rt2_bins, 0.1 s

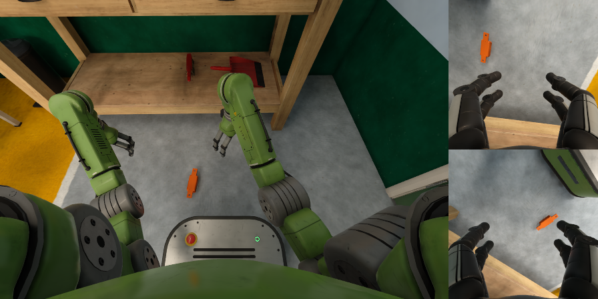R 472 -29 438, 0 0 -100, -71 71 0, 113, tips 19 -64 147, 18 64 147, -18 64 147, -18 -64 147. L 446 416 401, 0 0 -100, -16 99 0, 74, tips 19 45 147, 18 -45 147, -18 -45 147, -18 45 147. Base. Head 0 60. Camera 99 1 1022, 50 0 -87, 0 -100 0

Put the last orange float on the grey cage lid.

0 128 128 122 128 128 128 26 128 128 128 128 128 128 128 128 128 128 128 128 128 128 122 128 128 128 105 128 128 128 128 128 128 128 128 128 128 128 128 128 128 128 128 128
